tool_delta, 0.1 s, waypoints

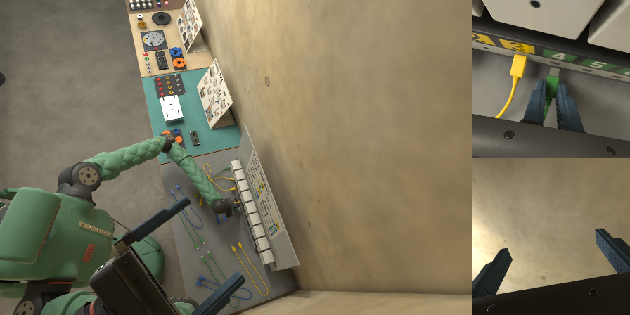R -2 342 50, 76 0 65, 60 36 -71, 110. L 151 1566 437, 51 85 17, 30 1 -95, 15. Base. Camera 2463, 9 89 45, 100 -10 0

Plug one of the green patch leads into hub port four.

R500500500499499500500 L508499505500497499485 B500500500
